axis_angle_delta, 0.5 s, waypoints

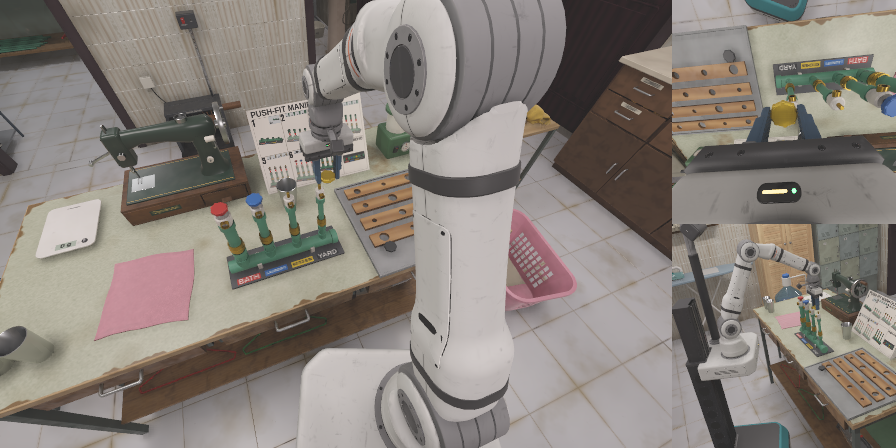R 535 179 319, 0 0 -100, -36 93 0, 37. Camera -1 151 805, 62 1 -78, 1 -100 0

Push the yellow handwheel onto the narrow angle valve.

position: -1.5 9.5 0.5; rotation: -0.37 -0.92 0.15 0.4; gripper: 2.7
